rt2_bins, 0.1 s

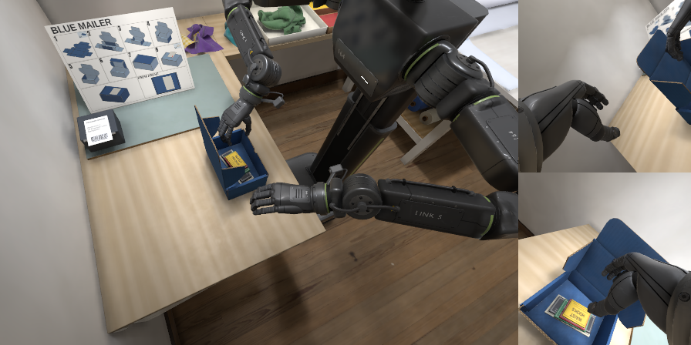R 487 9 994, 1 14 -99, 98 18 3, 53, tips 13 6 105, 18 71 105, 3 73 105, -10 73 102, -23 74 91. L 523 257 1072, 40 -20 -89, -76 48 -45, 44, tips 13 -11 105, 18 -67 105, 3 -67 106, -11 -68 102, -23 -70 92. Base. Camera 673 421 1597, -28 -40 -87, -90 42 9

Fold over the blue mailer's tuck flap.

0 129 130 138 131 127 126 101 128 131 128 128 127 128 128 127 128 128 128 128 128 127 128 124 122 119 129 130 116 103 128 128 128 128 128 128 128 128 128 128 128 128 128 128 128 128 128 128
